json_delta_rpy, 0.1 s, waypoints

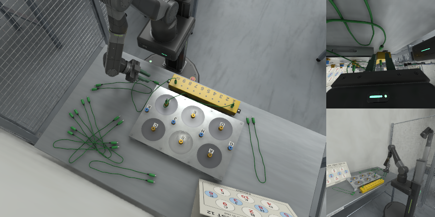R 371 54 57, -27 72 -64, -94 -35 0, 25. Base. Camera 909 418 1195, -34 -17 -93, -44 90 0

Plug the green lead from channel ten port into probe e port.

{"arm": {"position": {"x": -5.2, "y": 1.6, "z": 2.4}, "rotation": {"roll": 0.0, "pitch": 0.1, "yaw": -4.7}}, "base": {"forward": 0.2, "left": -0.3, "turn_left": -0.1}}
